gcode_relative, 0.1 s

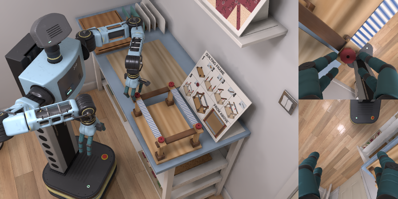R 360 -251 1137, 0 0 -100, 0 100 0, 112, tips 19 -66 131, 19 66 131, -19 66 131, -19 -66 131. L 372 151 1008, 0 0 -100, -9 -100 0, 42, tips 19 29 132, 19 -29 131, -19 -29 131, -19 29 131. Base. Camera 832 -851 2259, -23 61 -76, 93 36 1

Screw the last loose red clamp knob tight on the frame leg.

T2 G91 G1 X-0.3 Y0.2 Z-0.4 A0.0 B0.0 C0.6 S38.0
T2 M100 (thumb) 0.0 -5.9 -0.5
T2 M100 (index) 0.0 5.5 0.0
T2 M100 (middle) 0.0 5.5 -0.3
T2 M100 (ring) 0.0 -5.2 0.0
